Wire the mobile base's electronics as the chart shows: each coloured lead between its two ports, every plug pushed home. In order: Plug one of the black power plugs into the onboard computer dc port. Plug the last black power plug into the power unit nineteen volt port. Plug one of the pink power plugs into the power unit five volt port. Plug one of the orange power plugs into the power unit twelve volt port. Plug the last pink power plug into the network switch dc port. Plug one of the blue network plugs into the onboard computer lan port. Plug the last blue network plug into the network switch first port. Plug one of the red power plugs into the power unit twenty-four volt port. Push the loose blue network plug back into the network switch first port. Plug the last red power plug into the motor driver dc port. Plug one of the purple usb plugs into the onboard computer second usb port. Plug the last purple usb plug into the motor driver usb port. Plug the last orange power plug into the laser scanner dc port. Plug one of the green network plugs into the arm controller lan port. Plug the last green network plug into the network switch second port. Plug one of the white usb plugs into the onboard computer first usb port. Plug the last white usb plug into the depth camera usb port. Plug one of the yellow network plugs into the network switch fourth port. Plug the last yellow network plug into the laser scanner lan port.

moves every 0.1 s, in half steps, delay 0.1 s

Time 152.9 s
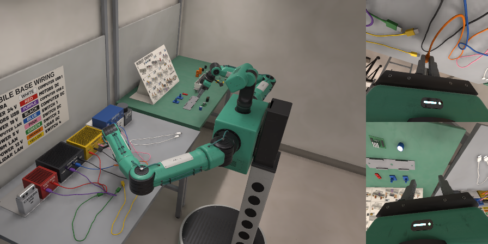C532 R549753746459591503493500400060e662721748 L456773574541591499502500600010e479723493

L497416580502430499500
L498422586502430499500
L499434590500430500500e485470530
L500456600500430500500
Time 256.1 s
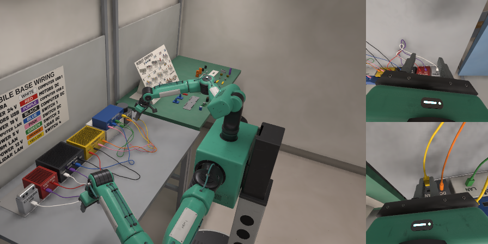C532 R449783700469594513460499408014e557710698 L428753482470591528432500427059e502722396

hold
hold
hold
R492498506501500502500
R482496514503500503500
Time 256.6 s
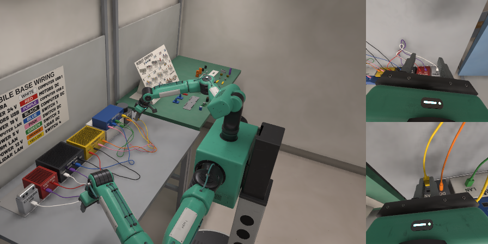C532 R449783700469594513460499408014e557710698 L428753482470591528432500427059e502722396

R480496515
R481498512501500502500
R485498511
R488498507501500502500
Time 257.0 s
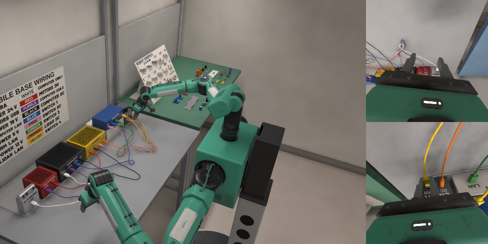C532 R445783702468594514460500408014e554711697 L428753482470591528432500427059e502722396

R487498506
R483498507502500504500
R482498508
R482496508
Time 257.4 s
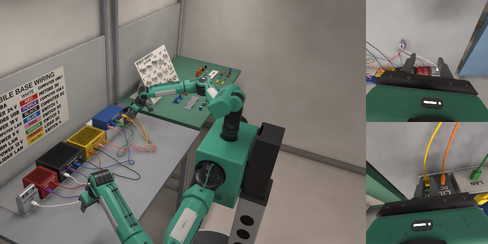C532 R442783704467593514460500408014e551711696 L428753482470591528432500427059e502722396

hold
hold
R498498501
R506498498501500502500
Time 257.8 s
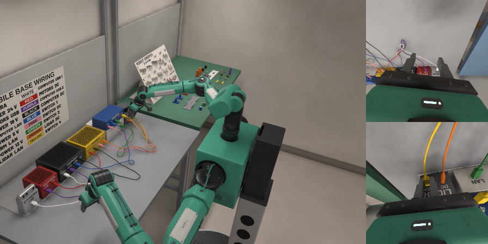C532 R441783704468594514460500408014e549712695 L428753482470591528432500427059e502722396

R507498497
hold
hold
R505498496500498500515
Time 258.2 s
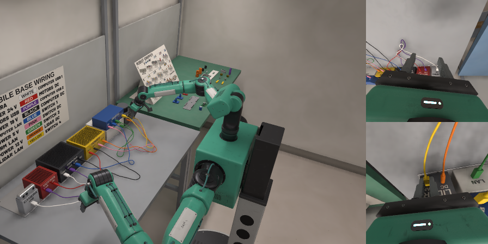C532 R441783704467593515460500408014e551712696 L428753482470591528432500427059e502722396

hold
R504496500500500500494
R503494501
R504490498
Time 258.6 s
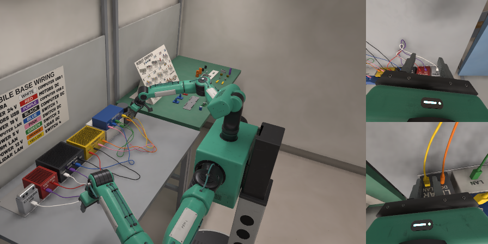C532 R441783704467593515461500408029e551712696 L428753482470591528432500427059e502722396

R511476495e504484500
R523462492500500500510
R534456488
R539464485498498501520
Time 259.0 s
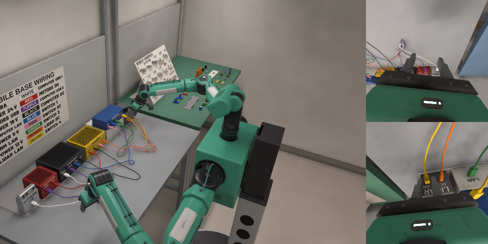C532 R443779703467593515461500408031e553709696 L428753482470591528432500427059e502722396

R534474488
R527486493500498500521
R522490495500496500500
R524490494500496500520
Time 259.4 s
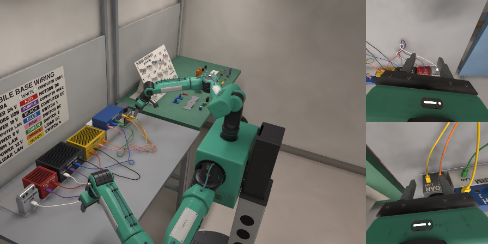C532 R450773701466593514462500408072e561707699 L428753482470591528432500427059e502722396

R538484492500494500500
R558480488500492500503e555494511
R581474487501488502500e580496514
R595468483501486502500e595506514
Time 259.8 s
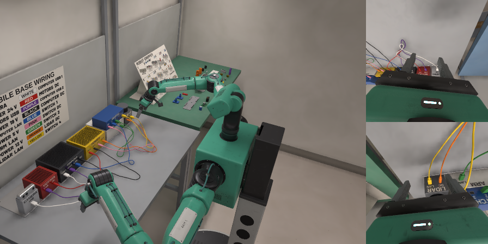C532 R458770699466593513466500406095e569706701 L428753482470591528432500427059e502722396

R601468483501486502500e602516510
R603468482499484503500e606518504
R602470480499484503500e604524499
R603470477500486500500e602526493
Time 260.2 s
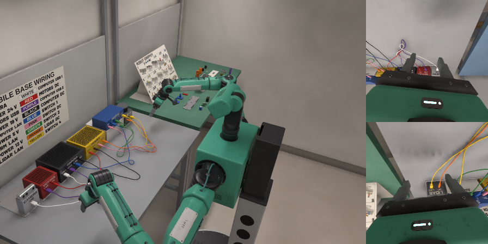C532 R478764696462592509476500403095e591709703 L428753482470591528432500427059e502722396

R602468478500486500500
R600468479501484502500
R599470482501484502500
R592472482498486501500
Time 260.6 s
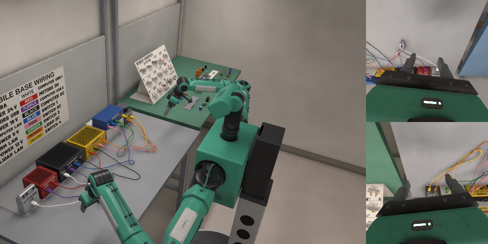C532 R499757691460591506487500401095e613716701 L428753482470591528432500427059e502722396

R571478487498490501500
R546486491500494500500
R522492495
R508496499
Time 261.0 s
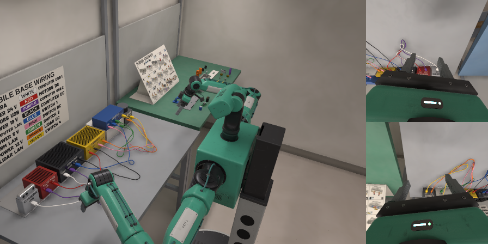C532 R514753689459591503494500400095e627724696 L428753482470591528432500427059e502722396

hold
hold
R502498499
hold
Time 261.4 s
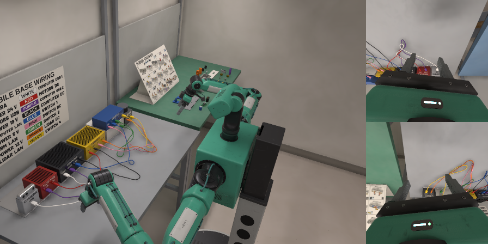C532 R515753689459591503494500400095e628724696 L428753482470591528432500427059e502722396

hold
hold
hold
hold
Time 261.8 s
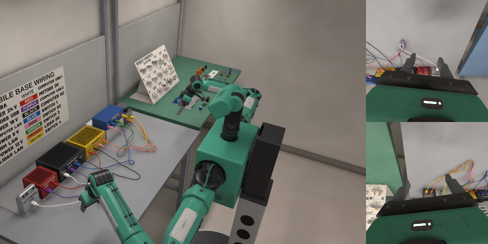C532 R515753689459591503494500400095e628724696 L428753482470591528432500427059e502722396

done
